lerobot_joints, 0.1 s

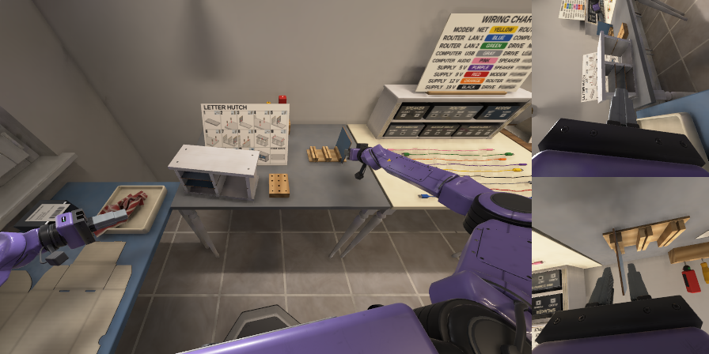R joints 88 66 71 74 48 24 -137, 696 -522 110, 80 -14 -58, 18 98 0, 28. L joints 131 105 38 103 -11 -64 19, 473 369 179, 48 -82 -31, -15 27 -95, 0. Torso joints 743. Base. Head -10 48. Camera 128 -14 657, 66 -12 -74, -17 -98 0
{"right_j1.pos": 88.0, "right_j2.pos": 66.1, "right_j3.pos": 71.0, "right_j4.pos": 73.6, "right_j5.pos": 48.0, "right_j6.pos": 24.3, "right_j7.pos": -136.9, "right_grip.pos": 30, "left_j1.pos": 131.4, "left_j2.pos": 105.1, "left_j3.pos": 37.9, "left_j4.pos": 103.0, "left_j5.pos": -10.9, "left_j6.pos": -64.4, "left_j7.pos": 19.0, "left_grip.pos": 0, "t1.pos": 743.0, "forward.pos": 0.0, "left.pos": 0.0, "turn_left.pos": 0.0, "pan.pos": -10.1, "tilt.pos": 48.1}

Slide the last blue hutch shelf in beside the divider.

{"right_j1.pos": 87.3, "right_j2.pos": 64.0, "right_j3.pos": 70.5, "right_j4.pos": 70.1, "right_j5.pos": 50.7, "right_j6.pos": 22.5, "right_j7.pos": -138.1, "right_grip.pos": 24, "left_j1.pos": 131.5, "left_j2.pos": 105.0, "left_j3.pos": 37.9, "left_j4.pos": 102.9, "left_j5.pos": -10.8, "left_j6.pos": -64.4, "left_j7.pos": 19.0, "left_grip.pos": 0, "t1.pos": 743.0, "forward.pos": -0.1, "left.pos": 0.0, "turn_left.pos": 0.0, "pan.pos": -10.0, "tilt.pos": 48.1}
